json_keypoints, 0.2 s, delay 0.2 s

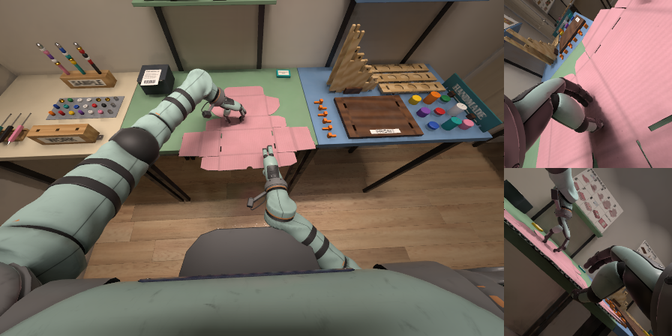R 410 -67 45, 71 1 -71, 71 1 71, 45, tips 13 10 104, 18 68 105, 3 68 105. L 618 42 15, 4 1 -100, -19 98 0, 36, tips 13 -15 105, 18 -63 105, 3 -64 105. Base. Camera 122 -4 546, 45 -2 -89, -4 -100 1
{"right": {"points": [325.1, -68.9, 129.5, 386.9, -67.6, 21.6, 432.9, -66.7, 67.5], "thumb": [12.7, 10.1, 104.2], "index": [17.8, 67.5, 105.5], "middle": [3.4, 67.9, 105.5]}, "left": {"points": [612.5, 41.6, 135.3, 612.5, 69.7, 15.3, 623.2, 14.7, 15.5], "thumb": [12.7, -14.8, 104.9], "index": [17.8, -63.4, 105.5], "middle": [3.4, -63.7, 105.3]}, "base": [0.0, 0.0, 0.000]}

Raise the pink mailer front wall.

{"right": {"points": [369.1, -68.0, 213.9, 418.8, -66.9, 100.3, 468.3, -65.9, 139.4], "thumb": [12.3, 12.5, 105.2], "middle": [3.4, 67.2, 105.4]}, "left": {"points": [612.0, 44.1, 122.5, 611.9, 70.7, 2.4, 622.3, 17.1, 2.9], "thumb": [12.7, -16.5, 105.4], "index": [18.5, -64.4, 105.8], "middle": [3.5, -63.6, 105.4]}, "base": [0.0, -0.2, 0.000]}
